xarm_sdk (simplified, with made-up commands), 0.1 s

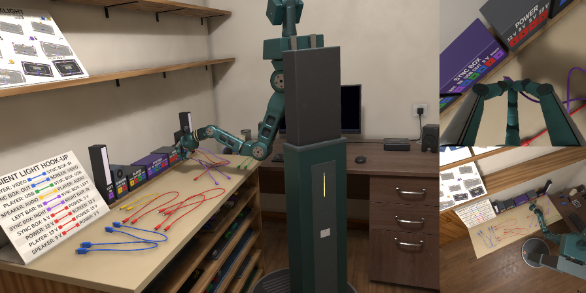R 509 384 916, 55 32 -77, -28 -79 -54, 1, tips 0 -10 152, 7 4 149, -7 4 149. Base. Camera -1304 864 1426, 90 -35 -25, -38 -92 -9
arm.set_servo_cartesian([508.7, 384.0, 916.4, -144.8, -20.4, -33.3])
arm.set_gripper_position(8)
arm.move_thumb(0.0, -10.3, 152.2)
arm.move_index(7.2, 4.2, 148.9)
arm.move_middle(-7.3, 4.2, 148.9)
base.move(0.0, 0.0, 0.0)

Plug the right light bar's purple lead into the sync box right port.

arm.set_servo_cartesian([524.1, 394.1, 922.0, -139.5, -26.8, -41.9])
arm.set_gripper_position(0)
arm.move_thumb(0.0, -8.5, 151.5)
arm.move_index(-6.5, -3.6, 139.4)
arm.move_middle(6.4, -3.6, 139.3)
